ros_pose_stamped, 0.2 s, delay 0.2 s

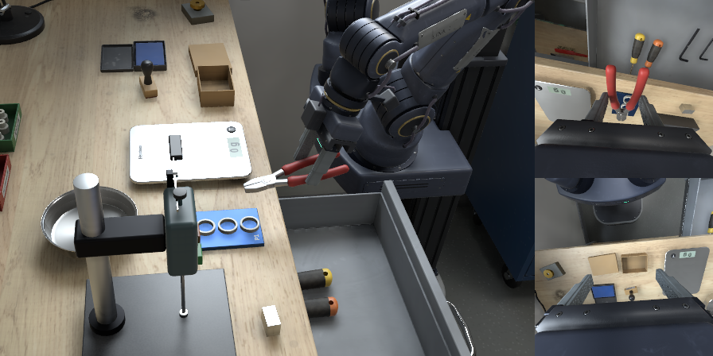R 376 33 393, 0 0 -100, 0 100 0, 110. L 315 448 260, 32 4 -95, -12 99 0, 52. Camera 555 1251 947, -16 -74 -65, -99 16 6
right_pose: {position: {x: 0.3760, y: 0.0333, z: 0.3929}, orientation: {x: -0.001, y: -1.000, z: 0.001, w: 0.002}}
right_gripper: {position: 0.1100}
left_pose: {position: {x: 0.3152, y: 0.4484, z: 0.2598}, orientation: {x: -0.059, y: 0.984, z: 0.011, w: 0.165}}
left_gripper: {position: 0.0525}

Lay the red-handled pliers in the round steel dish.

right_pose: {position: {x: 0.3760, y: 0.0333, z: 0.3929}, orientation: {x: -0.001, y: -1.000, z: 0.000, w: 0.002}}
left_pose: {position: {x: 0.4146, y: 0.4515, z: 0.2723}, orientation: {x: -0.074, y: 0.985, z: 0.015, w: 0.158}}
left_gripper: {position: 0.0351}
